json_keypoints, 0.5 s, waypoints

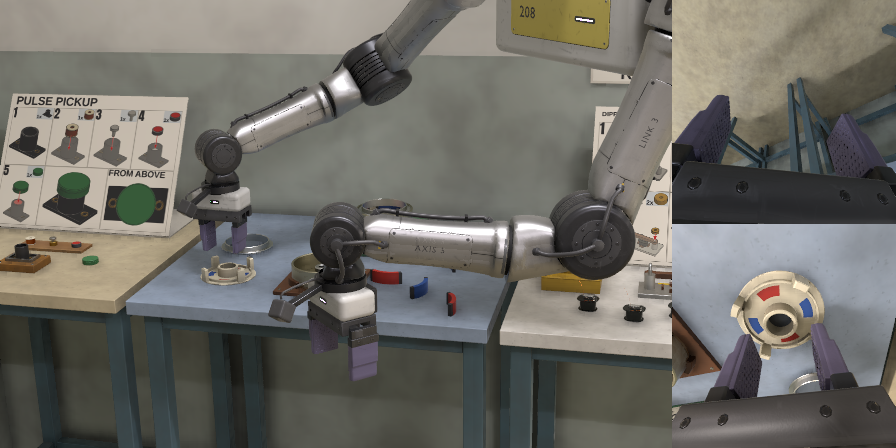R 365 -593 64, 0 0 -100, 64 -76 0, 50. L 449 0 81, 0 0 -100, 0 -100 0, 94. Camera 1120 1227 710, -46 -84 -30, -87 49 -3
{"right": {"points": [365.0, -592.9, 183.6, 342.7, -566.2, 63.6, 387.7, -619.5, 63.6]}, "left": {"points": [448.6, -0.4, 201.2, 448.7, -57.4, 81.2, 448.7, 56.6, 81.2]}}

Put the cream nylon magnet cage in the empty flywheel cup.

{"right": {"points": [363.7, -589.3, 140.6, 341.3, -562.4, 20.6, 386.3, -615.8, 20.5]}, "left": {"points": [448.5, -0.2, 201.1, 448.6, -57.2, 81.1, 448.5, 56.8, 81.1]}}
